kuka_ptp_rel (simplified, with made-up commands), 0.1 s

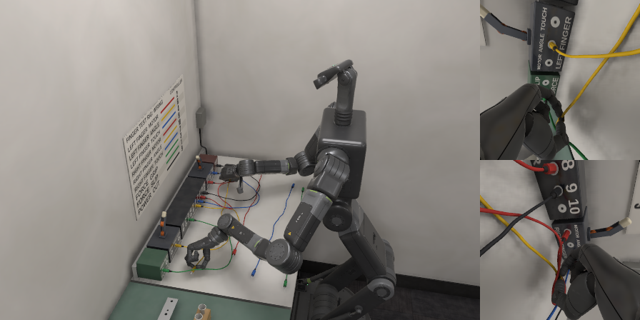R joints 20 13 -35 94 -28 -87 17, 492 -231 40, 1 -65 -76, 100 1 1, 0, tips 17 39 106, 19 60 108, 6 45 63, -10 41 56, -21 41 51. L joints 29 47 -53 99 -3 -73 34, 485 375 31, 7 64 -76, -99 10 -1, 0, tips 17 -35 106, 21 -57 109, 7 -45 62, -10 -44 55, -22 -42 50. Torso joints 365. Base. Camera 14 1551 1296, 20 -83 -53, -97 -23 -1

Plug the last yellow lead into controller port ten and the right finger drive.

R: PTP_REL {A1 0.28, A2 1.64, A3 0.33, A4 1.42, A5 3.59, A6 0.89, A7 -3.15}
R: GRIP(0.2)
R: SET_index({index_x 0.4, index_y -1.1, index_z -1.2})
R: SET_ring({ring_x 0.0, ring_y 1.5, ring_z -0.5})
L: PTP_REL {A1 0.97, A2 -0.92, A3 -0.98, A4 1.28, A5 0.29, A6 -0.37, A7 -2.14}
L: GRIP(0.0)
